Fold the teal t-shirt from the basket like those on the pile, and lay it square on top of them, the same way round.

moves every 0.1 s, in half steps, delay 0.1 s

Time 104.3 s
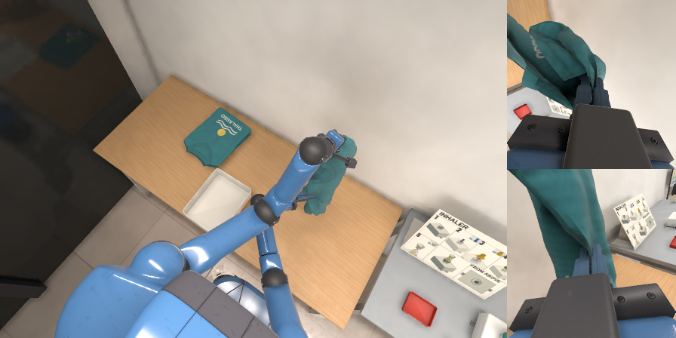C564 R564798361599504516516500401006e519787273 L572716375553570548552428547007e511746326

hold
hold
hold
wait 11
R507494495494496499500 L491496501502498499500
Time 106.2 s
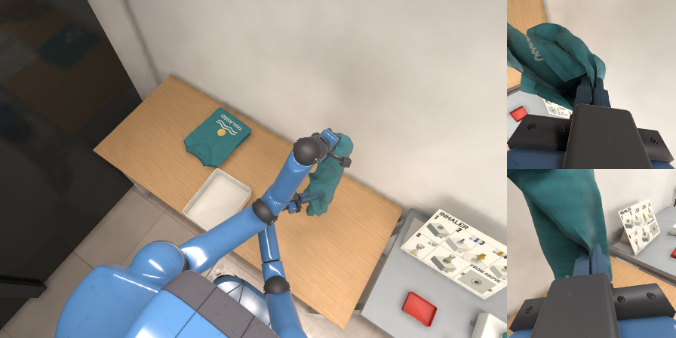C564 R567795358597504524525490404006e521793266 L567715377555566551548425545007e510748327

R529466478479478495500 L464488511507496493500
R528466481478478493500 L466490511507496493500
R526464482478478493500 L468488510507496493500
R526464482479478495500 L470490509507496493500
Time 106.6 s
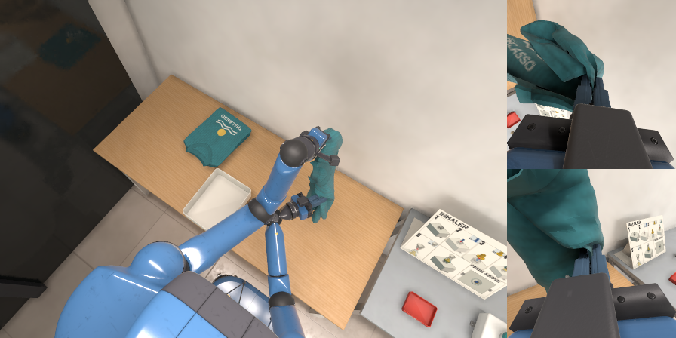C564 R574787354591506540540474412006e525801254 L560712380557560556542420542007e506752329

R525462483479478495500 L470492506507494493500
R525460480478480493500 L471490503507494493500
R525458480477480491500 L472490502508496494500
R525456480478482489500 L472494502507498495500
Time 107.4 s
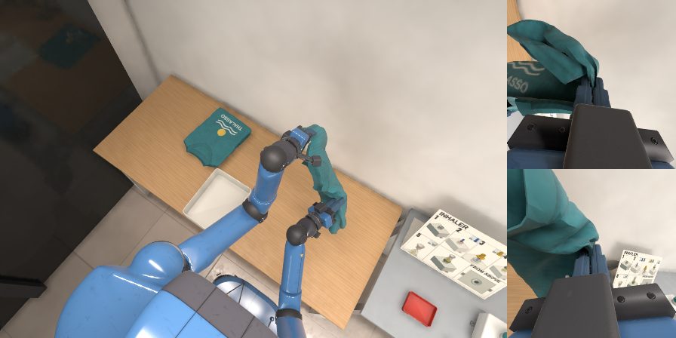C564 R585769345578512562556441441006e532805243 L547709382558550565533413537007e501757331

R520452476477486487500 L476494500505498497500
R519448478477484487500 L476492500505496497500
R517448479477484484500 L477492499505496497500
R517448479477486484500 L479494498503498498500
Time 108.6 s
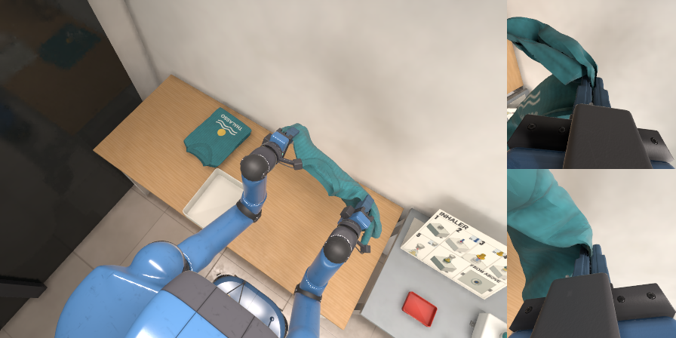C564 R596732334560527576540408501006e549793262 L533707382556539573524408530007e495763333

R510420493478486481500 L483498500503496498500
R508418494478488481500 L483498500503496498500
R507420495479488483500 L484500499503494498500
R505434497484490487500 L486500497503496498500
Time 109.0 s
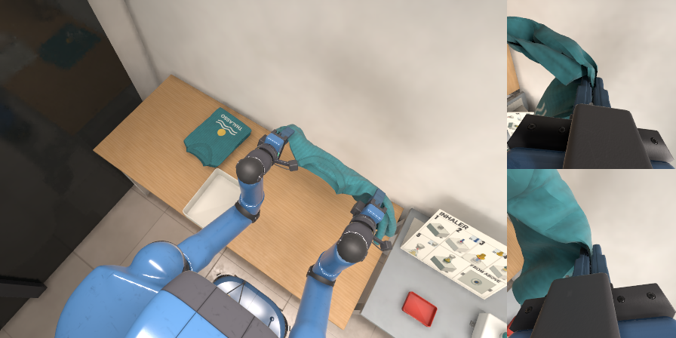C564 R598715332556532576526406520006e559777276 L530706382555536576521407529007e494765333

R502452496489492491500 L492498496503498498500
R501474497
L499498498
hold
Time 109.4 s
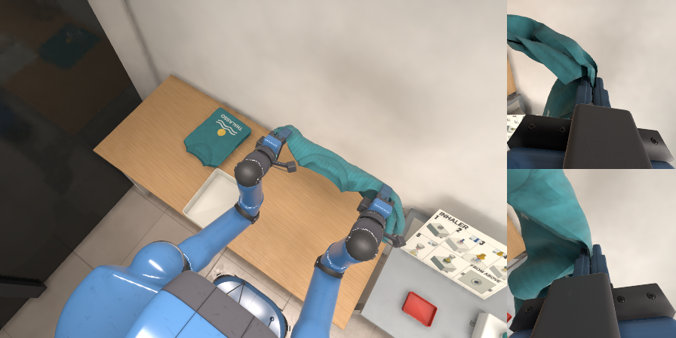C564 R598706332554535577520406528006e564766283 L528706381554534577519406528007e493766332

hold
hold
hold
hold
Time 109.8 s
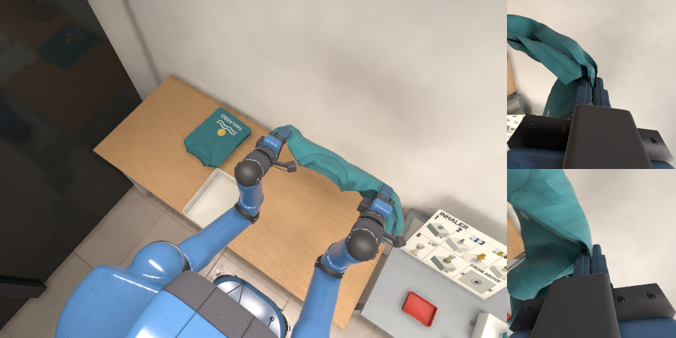C564 R598706332554534577520406528006e564766282 L528706381554534577520406528007e493766332

hold
hold
hold
hold
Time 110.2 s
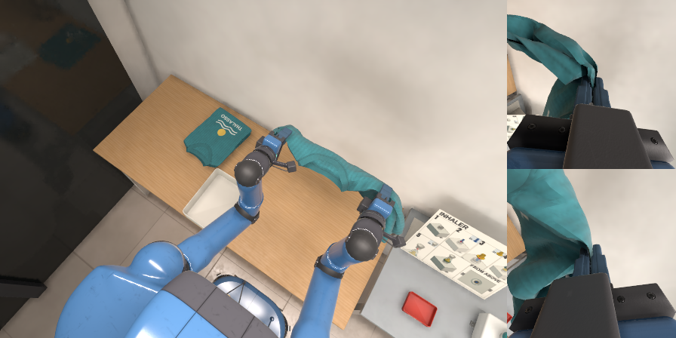C564 R598706332554534577520406528006e564766282 L528706381554534577520406528007e493766332

hold
hold
hold
hold
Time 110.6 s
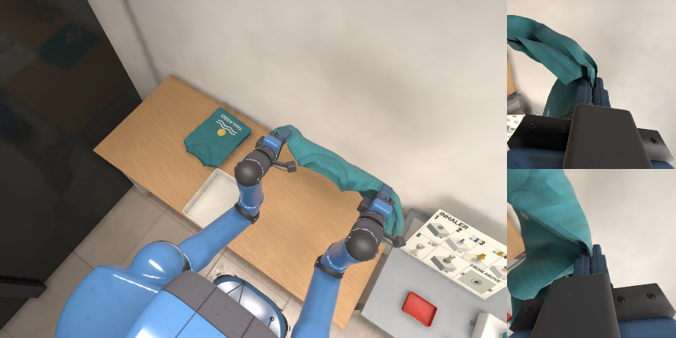C564 R598706332554534577520406528006e564766282 L528706381554534577520406528007e493766332

hold
hold
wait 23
R501498497
R504500495
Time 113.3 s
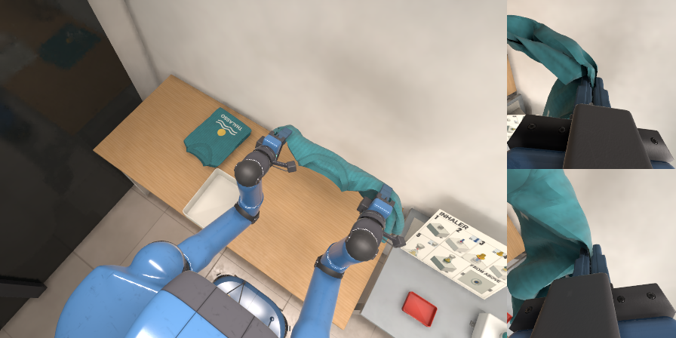C564 R598706332554534577520406528006e564766282 L528706381554534577520406528007e493766332

R507500495
R507500495
R507498495
R505498494
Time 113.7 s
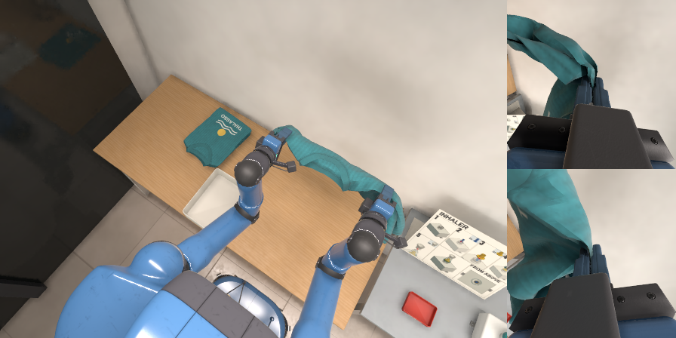C564 R600707331554534577520406528006e565766282 L528706381554534577520406528007e493766332

R505498494
R507498493
R507498493
R507500493
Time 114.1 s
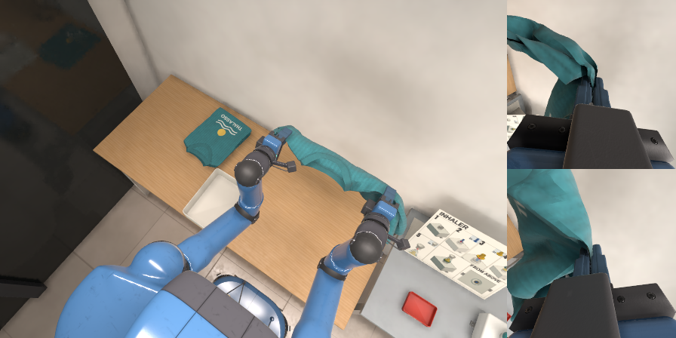C564 R601707330554534577520406528006e567766281 L528706381554534577519406528007e493766332

R505500497
R502498499
hold
hold
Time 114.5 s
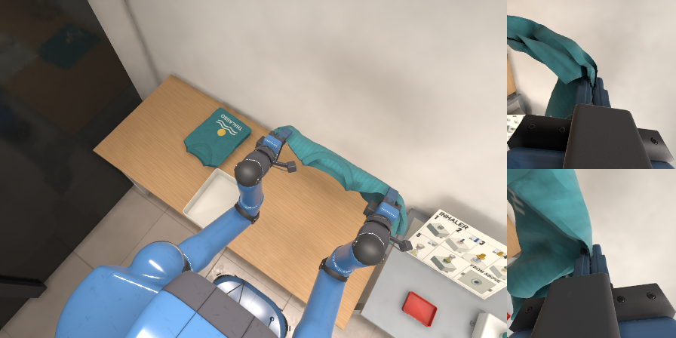C564 R602707330554534577520406528006e568766280 L528706381554534577520406528007e493766332

hold
hold
R501498497
hold
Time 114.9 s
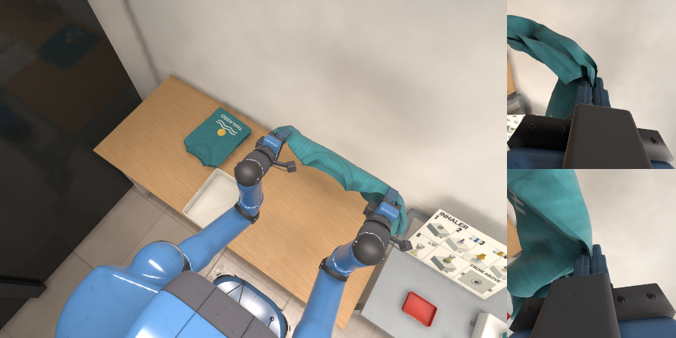C564 R602707330554534577520406528006e568766280 L528706381554534577519406528007e493766332

R501498497
hold
hold
hold
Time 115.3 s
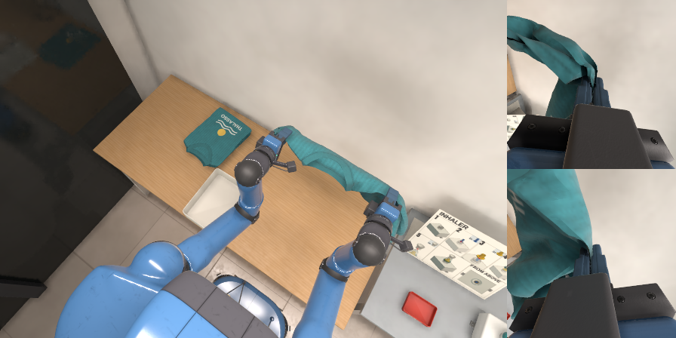C564 R602706329554534577520406528006e568766280 L528706381554534577519406528007e493766332

hold
R496518501504502502500 L503498498
R491540501509506506500 L509500499498502501500
R488562504515510511500 L514500500497504502500
R486576507519512516500 L518500502497504502500
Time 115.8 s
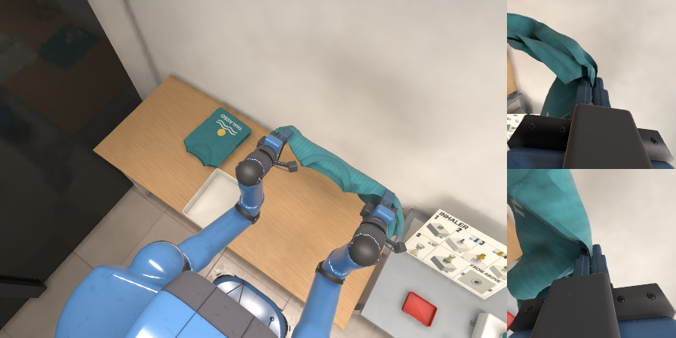C564 R601712330555533577524406523006e566771278 L530707381554535576520406528007e494766332

R484580511521514517500 L522500500497504502500
R484578511522514519500 L523500499497504502500
R481578511522514519500 L522502497497506502500
R479576512524516517500 L522502497497506502500
